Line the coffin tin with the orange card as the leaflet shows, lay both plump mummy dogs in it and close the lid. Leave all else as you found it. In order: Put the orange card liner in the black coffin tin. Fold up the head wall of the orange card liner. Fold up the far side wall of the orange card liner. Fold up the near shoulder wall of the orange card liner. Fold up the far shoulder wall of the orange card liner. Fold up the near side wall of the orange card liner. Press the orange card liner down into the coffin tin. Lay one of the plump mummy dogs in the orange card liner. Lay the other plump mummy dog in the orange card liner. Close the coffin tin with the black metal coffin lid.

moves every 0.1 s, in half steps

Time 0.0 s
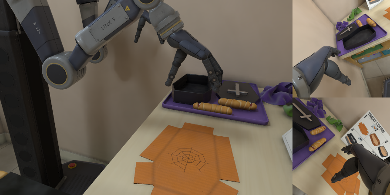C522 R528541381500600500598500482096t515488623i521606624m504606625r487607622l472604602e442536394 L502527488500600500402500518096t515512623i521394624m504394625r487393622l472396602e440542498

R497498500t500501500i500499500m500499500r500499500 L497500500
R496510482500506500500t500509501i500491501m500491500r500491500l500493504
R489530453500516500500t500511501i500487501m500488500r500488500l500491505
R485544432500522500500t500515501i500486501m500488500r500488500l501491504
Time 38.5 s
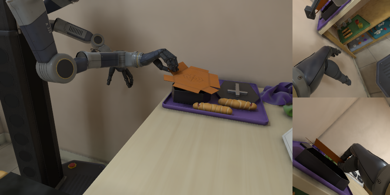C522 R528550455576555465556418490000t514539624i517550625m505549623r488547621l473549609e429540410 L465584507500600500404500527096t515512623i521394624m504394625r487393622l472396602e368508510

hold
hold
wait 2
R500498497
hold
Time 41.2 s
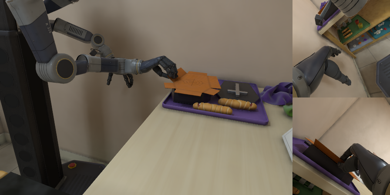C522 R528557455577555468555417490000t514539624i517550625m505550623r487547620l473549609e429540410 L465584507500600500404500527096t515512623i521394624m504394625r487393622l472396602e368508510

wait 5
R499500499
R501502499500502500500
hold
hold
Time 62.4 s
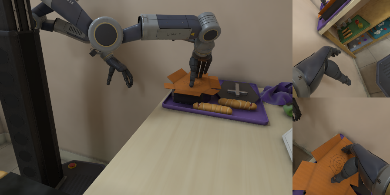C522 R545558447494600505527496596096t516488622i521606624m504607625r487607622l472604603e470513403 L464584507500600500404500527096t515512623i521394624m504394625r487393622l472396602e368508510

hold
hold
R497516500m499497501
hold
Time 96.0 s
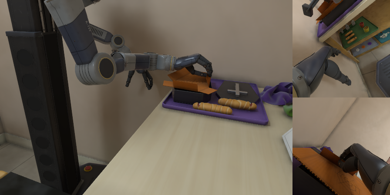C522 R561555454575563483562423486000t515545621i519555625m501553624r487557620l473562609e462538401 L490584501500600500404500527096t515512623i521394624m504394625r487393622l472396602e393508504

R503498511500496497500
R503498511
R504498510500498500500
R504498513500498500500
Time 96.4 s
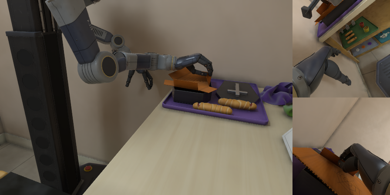C522 R562555457576563484562422488000t515544621i519555625m501553624r488556620l473562609e464537402 L490584501500600500404500527096t515512623i521394624m504394625r487393622l472396602e393508504

R506498511
R504498510500498500500
R501498504
hold
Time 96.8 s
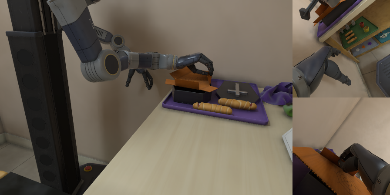C522 R564555459576563485562422489000t515544621i519555625m501553624r488556620l473562609e465536403 L490584501500600500404500527096t515512623i521394624m504394625r487393622l472396602e393508504

hold
R501496499t501511495i501490496m502494497r500499500
Rt499500500i500499500m500499500r500501500
R503494497t500499500i500501500m500502500r500502500l500502500
R503494497t500498500i499503500m499503500r500503500l500503500
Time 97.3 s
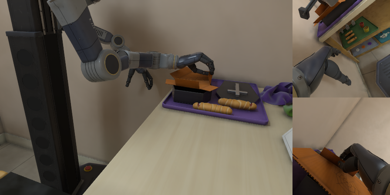C522 R564554459576563485562422489000t515543621i519557625m501554625r487557620l473563609e465536404 L490584501500600500404500527096t515512623i521394624m504394625r487393622l472396602e393508504

R503494497t500497500i499503499m499504499r500504500l500505500
R503496497t500490501i500508499m499509499r500508500l500508500
R503496497t500478502i501517499m500518500r500514501l500513500
R501496499t500475502i501518500m502511501l500510500
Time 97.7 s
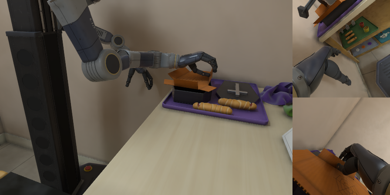C522 R565554459576563485562422489016t515533622i519566624m501563624r487566621l473572609e466536404 L490584501500600500404500527096t515512623i521394624m504394625r487393622l472396602e393508504

R501496499t500482502i502510501m502511502l500504500
R501494499t500495501i502500501
R503496497m502503500
R503496497t500501501
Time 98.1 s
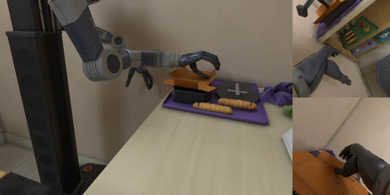C522 R566553459576563485562422489040t515519624i521574625m503573625r487573621l473576609e466535404 L490584501500600500404500527096t515512623i521394624m504394625r487393622l472396602e393508504

R503496497m501500500
R501492499501500501500t500501500
R499484499503502511500t500501500
R497476500506506523500
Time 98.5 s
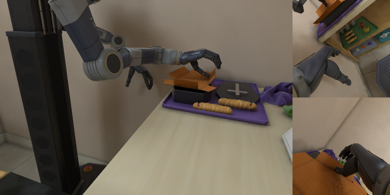C522 R566551459572568485566426487038t515520625i521573625m504573625r487573622l473576609e467535404 L490584501500600500404500527096t515512623i521394624m504394625r487393622l472396602e393508504

R497472500507508527500
R497470500507508527500
R496472501507506527500
R499474501507506527500
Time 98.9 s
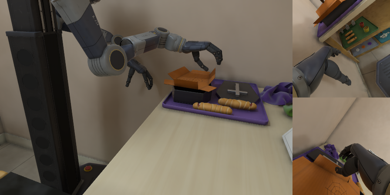C522 R566546459556582486579442479038t515520625i521573625m504573625r487573622l473576609e469533408 L490584501500600500404500527096t515512623i521394624m504394625r487393622l472396602e393508504

R499484499504504518500
R499492499
hold
hold
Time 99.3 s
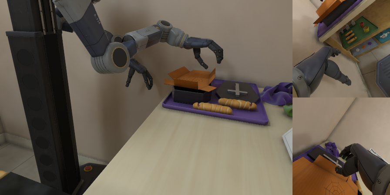C522 R566544459551585487582447477038t515520625i521573625m504573625r487573622l473576609e471532410 L490584501500600500404500527096t515512623i521394624m504394625r487393622l472396602e393508504

R473500493500498494500
R450500488498496490500
R443500487497496492500
R445496488497498492500
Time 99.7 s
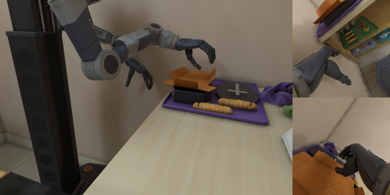C522 R556544457556582487579442480038t515520625i521573625m504573625r487573622l473576609e465536405 L490584501500600500404500527096t515512623i521394624m504394625r487393622l472396602e393508504

R445498491498496490500
R446500489498496490500
R448500488497496492500
R446498489497496492500
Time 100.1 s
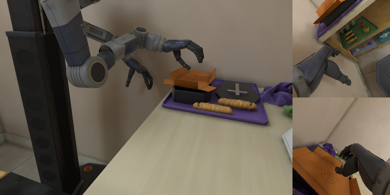C522 R546544455561578487576437483038t515520625i521573625m504573625r487573622l473576609e456540400 L490584501500600500404500527096t515512623i521394624m504394625r487393622l472396602e393508504

R445498491498496490500
R445496491498496490500
R446496489497498492500
R448498491497498492500
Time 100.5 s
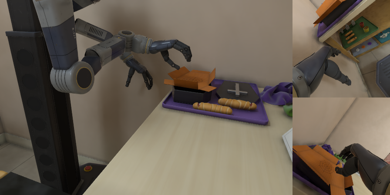C522 R533543453568573488571431486038t515520625i521573625m504573625r487573622l473576609e447542394 L490584501500600500404500527096t515512623i521394624m504394625r487393622l472396602e393508504

R448500491497496492500
R450502491497496492500
R460508492498496493500
R473516493500498494500
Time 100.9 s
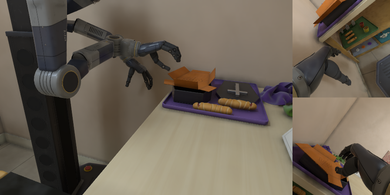C522 R524544452572568489568427489038t515520625i521573625m504573625r487573622l473576609e438543389 L490584501500600500404500527096t515512623i521394624m504394625r487393622l472396602e393508504

R477518495500498494500
R476518496499498496500
R474518495499498496500
R476518493500498494500
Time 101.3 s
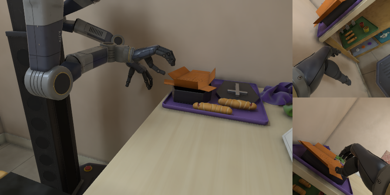C522 R519548451575566490565425491038t515520625i521573625m504573625r487573622l473576609e434543386 L490584501500600500404500527096t515512623i521394624m504394625r487393622l472396602e393508504

R477518495
R480518495500498497500
R489518494
R497518497
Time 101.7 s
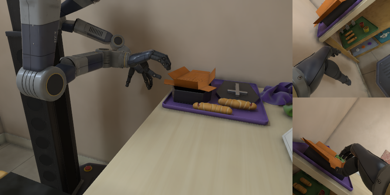C522 R516552450576564491564423492038t515520625i521573625m504573625r487573622l473576609e430542384 L490584501500600500404500527096t515512623i521394624m504394625r487393622l472396602e393508504

R501518499
R501516499
R501516499
R501516499
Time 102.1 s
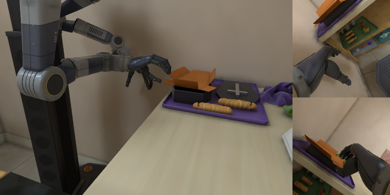C522 R516556450576564490564423492038t515520625i521573625m504573625r487573622l473576609e430542384 L490584501500600500404500527096t515512623i521394624m504394625r487393622l472396602e393508504

R503516500
R503516500
R506510500
R511504497
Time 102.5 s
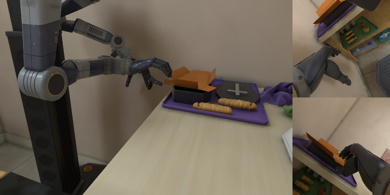C522 R517558450576564490564423492038t515520625i521573625m504573625r487573622l473576609e431542384 L490584501500600500404500527096t515512623i521394624m504394625r487393622l472396602e393508504

R513502496
R513504496
R513502498
R513500498
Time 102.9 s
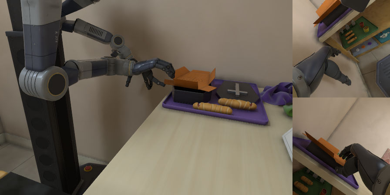C522 R520559449576564490564423492038t515520625i521573625m504573625r487573622l473576609e431542385 L490584501500600500404500527096t515512623i521394624m504394625r487393622l472396602e393508504

R507500498
hold
hold
Rt500505500i500496500m500495500r500496500l500495500
Ri500495500r500495500
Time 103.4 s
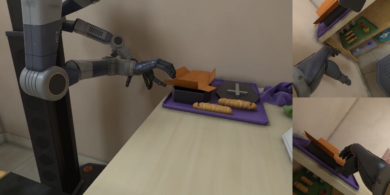C522 R521559449576564490564423492034t515522625i521571625m504571626r487571622l473573609e431542385 L490584501500600500404500527096t515512623i521394624m504394625r487393622l472396602e393508504

Rt500506500i500495500m500495500r500495500l500495500
Rt500505500i500495500m500495500r500495500l500495500
Rt500505500i500495500m500495500r500495500l500495500
Rt500505500i500495500m500495500r500495500l500495500
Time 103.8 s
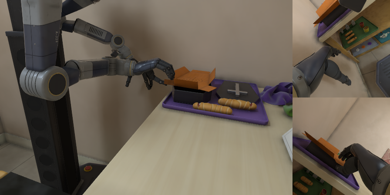C522 R521559449576564490564423492021t515529625i521565625m504565626r487565622l473567609e431542385 L490584501500600500404500527096t515512623i521394624m504394625r487393622l472396602e393508504

Rt500505500i500495500m500494500r500495500l500495500
Rt500505500i500495500m500495500r500495500l500495500
Rt500505500i500495500m500494500r500495500l500496500
Rt500505500i500495500m500494500r500495500l500496500
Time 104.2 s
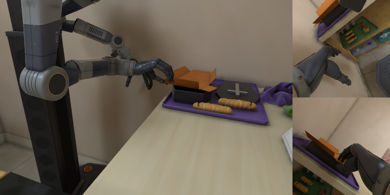C522 R521559449576564490564423492011t516534625i521560626m504559626r487560622l472562609e431542385 L490584501500600500404500527096t515512623i521394624m504394625r487393622l472396602e393508504

Rt499505500i500494500m500494500r500495500l500496500
Rt499505500i500494500m500494500r500495500l500495500
Rt500501500i500494500m500499500r500495500l500495500
Rt501505498i500498499m500498498r500494500l500493500
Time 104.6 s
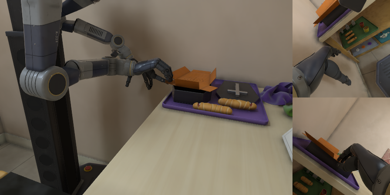C522 R521559449576564490564423492003t515537625i521554626m504555626r487553622l472556609e431542385 L490584501500600500404500527096t515512623i521394624m504394625r487393622l472396602e393508504

R501500499t502514495i499494497m500496497
Rt502521491i499491495m501494497r501497499
Rt502521491i499490495r501496498
R499502499500500500500t502519492i499489496m501494498r501495498
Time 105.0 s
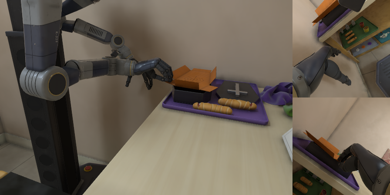C522 R521559449576564490563423492000t516541623i521554625m504554625r487552622l472551609e431542385 L490584501500600500404500527096t515512623i521394624m504394625r487393622l472396602e393508504

Ri499489496
Rr501495498
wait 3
R500502500
R500500500
R500500500
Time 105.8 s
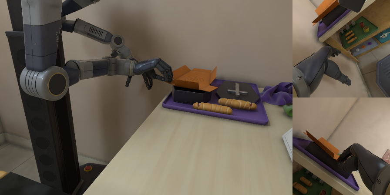C522 R521559449576564490563423492000t516541624i521553625m505553625r487551622l472551609e432542385 L490584501500600500404500527096t515512623i521394624m504394625r487393622l472396602e393508504

R500498500
R501498501
hold
hold
hold
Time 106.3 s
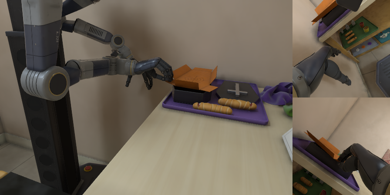C522 R522558450576564490563423492000t516541624i521553625m505553625r487551622l472551609e432543385 L490584501500600500404500527096t515512623i521394624m504394625r487393622l472396602e393508504

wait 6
R500500500
hold
Rt501518493m500496498r501495497
hold
R501500499500500503500
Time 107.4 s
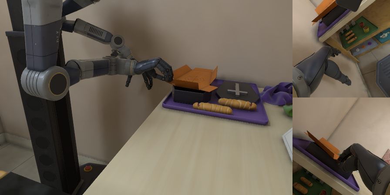C522 R522558450576564490564423492000t515540624i521553625m504553625r488550621l472551609e432543385 L490584501500600500404500527096t515512623i521394624m504394625r487393622l472396602e393508504

R503494497503500514500
R504486496505500527500
R506486497503500531500r501497498
R507490498505500532500
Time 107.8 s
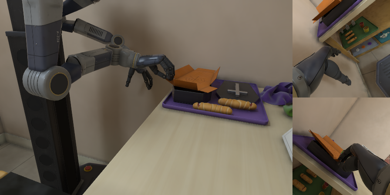C522 R522557449563578492577437491000t516541624i521553625m504553625r488550621l472551609e433543386 L490584501500600500404500527096t515512623i521394624m504394625r487393622l472396602e393508504

R507492498505500532500
R508492497505500532500
R510494498503500531500t501517493r500498499
R510494498503500531500
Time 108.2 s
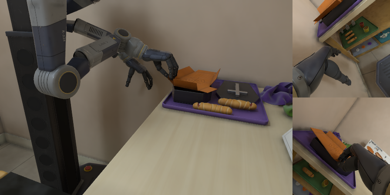C522 R524556449545589494589455489000t516541624i521553625m504553625r488550620l472551609e438543389 L490584501500600500404500527096t515512623i521394624m504394625r487393622l472396602e393508504

R508496497505500532500
R508496497505500532500
R510498498505500532500
R510498498505500532500
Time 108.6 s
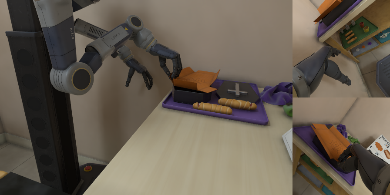C522 R525555449519598498597481488000t516541624i521553625m504552625r488550620l472551609e447542394 L490584501500600500404500527096t515512623i521394624m504394625r487393622l472396602e393508504

R510498498505500532500
R511500497505500532500
R511502497505500532500
R510504498503500531500
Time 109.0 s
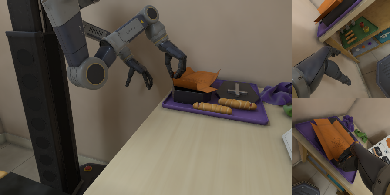C522 R527555449495600501599505488000t516541624i521553625m504552625r488550620l472551609e456540398 L490584501500600500404500527096t515512623i521394624m504394625r487393622l472396602e393508504

R510504498503500531500
R510506498503500534500
R510506498503500534500
R510508498505500532500
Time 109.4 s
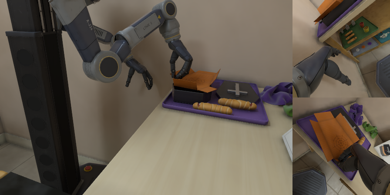C522 R528555449471596504595529489000t515541624i521553625m504552625r488550620l472551609e466536402 L490584501500600500404500527096t515512623i521394624m504394625r487393622l472396602e393508504

R510510498505500532500
R507510498502500533500
R506510500502500533500i499489495m500497499r500499500
R504512499505502532500
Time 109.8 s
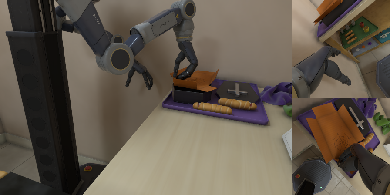C522 R530555449449586506585551490000t515541624i520553625m504552625r488550621l472551609e475531406 L490584501500600500404500527096t515512623i521394624m504394625r487393622l472396602e393508504

R506514497505502532500
R504512496502500530500
R500510497502500518500
hold
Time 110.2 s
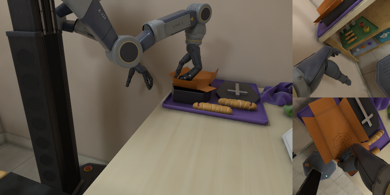C522 R531556448435575509575566492000t515541624i520553625m504552625r488550621l472551609e481526408 L490585501500600500404500527096t515512623i521394624m504394625r487393622l472396602e393508504

hold
hold
hold
R496506496497496500500
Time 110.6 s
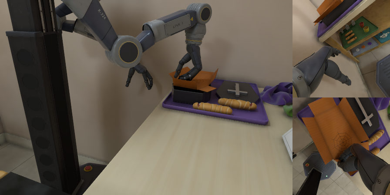C522 R531556448435575508575566492000t515541624i520553625m504552625r488550621l472551609e481526408 L490584501500600500404500527096t515512623i521394624m504394625r487393622l472396602e393507504

R498504493497492500500
R500504492499492499500
R500504492499492499500
R500500492500490500500
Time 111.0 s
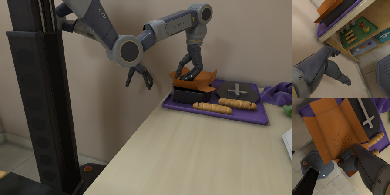C522 R531556447434575503575566497000t515541624i520553625m504552625r488551621l472551609e482525408 L490584501500600500404500527096t515512623i521394624m504394625r487393622l472396602e393508504

R500498492500490500500
R501498490499490499500
R501498490499490499500
R501496493500490500500
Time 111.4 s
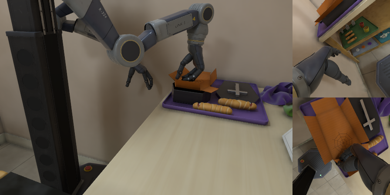C522 R532556445434575498575566502000t515541623i520553625m504553625r488551621l472551609e483525407 L490584501500600500404500527096t515512623i521394624m504394625r487393622l472396602e393508504

R500496494500490500500
hold
hold
Rr501497498
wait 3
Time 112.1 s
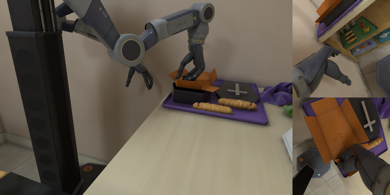C522 R532556444434575495575566505000t515541623i520553625m504553625r488550621l472551609e483524407 L490584501500600500404500527096t515512623i521394624m504394625r487393622l472396602e393508504

R496498499t500508497i500495498m500498499r500499500
R493496499t500501500i500499500m500499500r499500500
R493496499t500498500i500501500m500502500r500502500l500502500
R493496499t500497500i500503500m500503500r500503500l500503500
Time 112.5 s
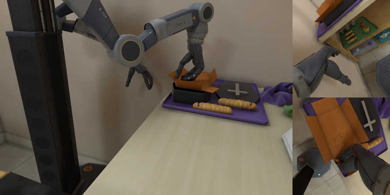C522 R531555444434575495575566505000t515539624i520555625m504554625r488551621l472552609e483525407 L490584501500600500404500527096t515512623i521394624m504394625r487393622l472396602e393508504

R493496499t500497500i500504500m500504500r500505500l500505500
R493494499t500492500i500508500m500509500r500509500l499510500
Rt500482500i500518500m500516500r500518501l499519500
R494496497i500515500m500516500l500519500
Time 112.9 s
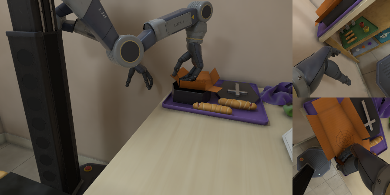C522 R530554444434575495575566505024t515527624i520567625m504566625r488565621l471566609e482525407 L490584501500600500404500527096t515512623i521394624m504394625r487393622l472396602e393508504

R493496499t500490500i501510500r500512501l501511500
R493496499r500505500l501506500
R493496499m500501500r500503500
R493496499
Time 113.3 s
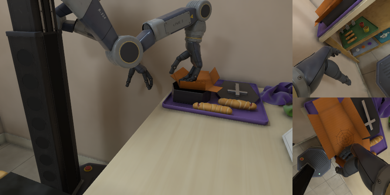C522 R529554444435575495575566505037t515521624i521573625m504573625r488573622l472576609e482526406 L490584501500600500404500527096t515512623i521394624m504394625r487393622l472396602e393508504

R493496499
R494494497
R501488496500506494500
R508484494501512490500
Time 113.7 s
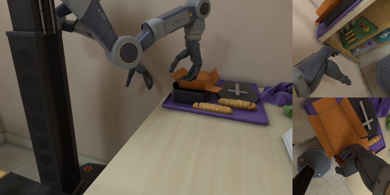C522 R529552444436577497577564503037t515521624i521573625m504573625r488574622l472576609e482526406 L490584501500600500404500527096t515512623i521394624m504394625r487393622l472396602e393508504

R511482494501512487500
R514482494501512487500
R515482496500514489500
R514484497500512489500
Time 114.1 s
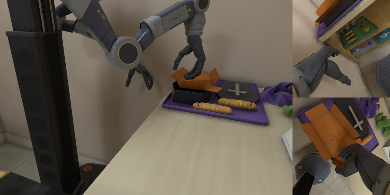C522 R533549443444582504582557495037t515521624i521573625m504573625r488574622l472576609e481526406 L490584501500600500404500527096t515512623i521394624m504394625r487393622l472396602e393508504

R508488497500508492500
hold
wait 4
R496500499
hold
